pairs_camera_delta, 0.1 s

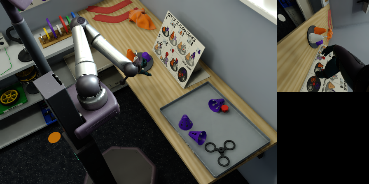R 47 -128 1780, 68 24 69, -40 -67 63, 68, tips 15 5 124, 23 89 126, 7 89 126, -10 40 66, -22 40 59. Base. Camera 1434, -16 -63 -76

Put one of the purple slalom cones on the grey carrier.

position x=+31 y=+33 z=-34 rotation rx=-1.3 ry=+0.2 rz=+9.4 grip=+1 thumb thumb_x=+0 thumb_y=+0 thumb_z=+0 index index_x=+0 index_y=+0 index_z=+0 middle middle_x=+0 middle_y=+0 middle_z=+0 ring ring_x=+0 ring_y=+0 ring_z=+0 little little_x=+0 little_y=+0 little_z=+0
